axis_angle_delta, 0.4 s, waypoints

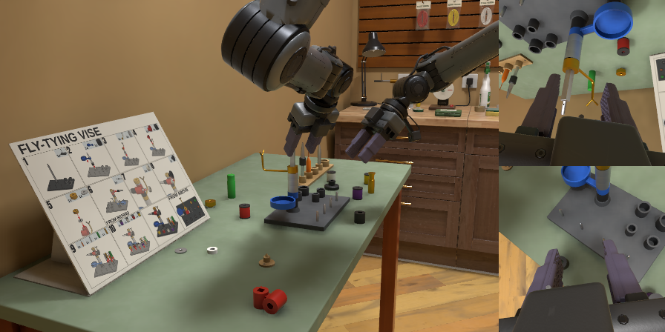R 148 -244 155, 56 42 -71, 60 -80 0, 48. L 272 -137 188, 39 -42 -82, 73 68 0, 48. Base. Camera 58 954 424, 29 -93 -24, -96 -29 -3

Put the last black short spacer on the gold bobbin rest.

right position: -0.8 2.5 -3.2; rotation: -0.58 0.81 -0.04 10.0
left position: -0.3 15.5 -4.1; rotation: 0.02 0.02 1.00 13.7
base: 0.0 0.0 0.0
